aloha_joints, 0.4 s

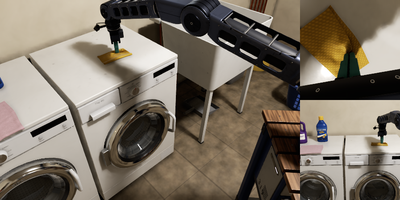R joints 33 71 -7 35 4 71 -53, 977 -679 869, 1 -7 -100, 29 -96 7, 2. Camera 661 478 1532, 10 -75 -65, -99 -10 -4
[0.575, 1.238, -0.123, 0.611, 0.070, 1.244, -0.924, 0.02]

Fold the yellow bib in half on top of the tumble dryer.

[0.558, 1.195, -0.135, 0.702, 0.085, 1.202, -0.833, 0.00]
